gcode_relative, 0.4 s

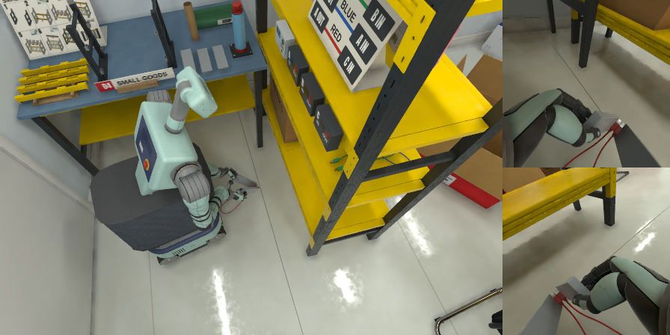R 413 -52 244, 57 57 -59, 37 -82 -43, 11, tips 13 27 104, 17 51 105, 3 52 105. L 415 54 244, 50 -57 -65, -40 -82 41, 11, tips 13 -26 104, 18 -50 106, 3 -50 106. Base. Camera 200 -790 1829, 18 47 -86, 90 -42 -5

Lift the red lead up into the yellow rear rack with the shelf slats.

T1 G91 G1 X10.3 Y-1.0 Z13.0 A0.0 B-5.7 C-0.2 S0.0
T2 G91 G1 X9.8 Y0.0 Z13.4 A0.1 B-5.5 C-0.3 S0.0
